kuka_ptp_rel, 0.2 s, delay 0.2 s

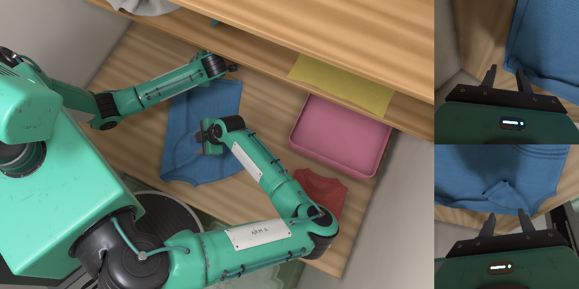R joints 61 24 -102 99 85 -51 -79, 400 34 94, -30 42 -86, -55 -81 -21, 51. L joints 19 3 -19 82 -22 -109 -33, 566 258 70, -3 53 -85, -70 -62 -36, 44. Torso joints 822. Base. Camera 174 -379 1265, 22 29 -93, 77 -64 -2

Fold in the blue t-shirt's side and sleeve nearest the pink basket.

R: PTP_REL {A1 0.75, A2 0.29, A3 -0.38, A4 0.51, A5 -1.88, A6 -0.32, A7 1.58}
R: GRIP(80.1)
L: PTP_REL {A1 -2.46, A2 1.35, A3 4.55, A4 3.54, A5 6.70, A6 1.44, A7 -3.81}
L: GRIP(12.4)
